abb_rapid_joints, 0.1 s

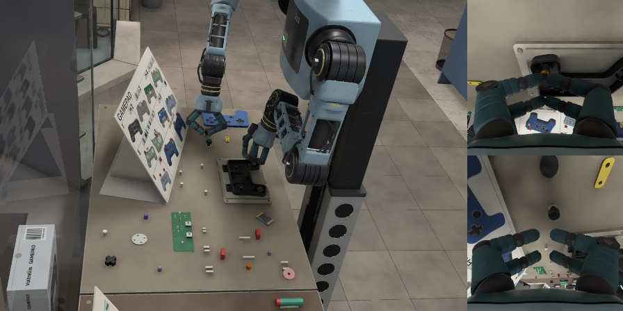R joints 68 61 -123 122 47 -36 -93, 288 -158 52, 6 34 -94, -99 16 0, 12, tips 19 -14 109, 19 14 109, -19 14 109, -19 -13 109. L joints 5 8 -91 103 -16 -95 -1, 165 -61 34, 34 0 -94, 1 100 0, 3, tips 19 9 109, 19 -10 110, -19 -6 108, -19 7 108. Torso joints 892. Base. Camera 520 1326 1069, -18 -79 -58, -98 13 12
T_ROB_R: MoveAbsJ [67.5,60.8,-122.6,122.0,47.1,-35.7,-92.5], vmax, fine, tool0;
T_ROB_R: g_MoveTo 12.1;
T_ROB_R: Set_thumb [18.6,-14.4,109.4];
T_ROB_R: Set_index [18.6,13.9,109.0];
T_ROB_R: Set_middle [-18.6,14.0,109.0];
T_ROB_R: Set_ring [-18.6,-13.5,109.0];
T_ROB_L: MoveAbsJ [4.6,8.0,-90.8,102.6,-15.7,-94.5,-1.1], vmax, fine, tool0;
T_ROB_L: g_MoveTo 2.6;
T_ROB_L: Set_thumb [18.6,8.7,109.3];
T_ROB_L: Set_index [18.6,-10.1,109.6];
T_ROB_L: Set_middle [-18.6,-6.1,108.2];
T_ROB_L: Set_ring [-18.6,6.7,108.1];
Set_torso [891.7];
Set_base [0.0,0.0,0.0];

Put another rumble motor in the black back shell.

T_ROB_R: g_MoveTo 12.0;
T_ROB_R: Set_index [18.6,14.3,109.4];
T_ROB_R: Set_middle [-18.6,14.1,108.8];
T_ROB_R: Set_ring [-18.6,-13.1,108.5];
T_ROB_L: MoveAbsJ [4.6,8.0,-90.7,102.3,-15.6,-94.2,-1.0], vmax, fine, tool0;
T_ROB_L: g_MoveTo 0.0;
T_ROB_L: Set_thumb [18.6,5.7,107.4];
T_ROB_L: Set_index [18.6,-5.2,106.3];
T_ROB_L: Set_middle [-18.6,-3.9,106.9];
T_ROB_L: Set_ring [-18.6,5.0,106.3];
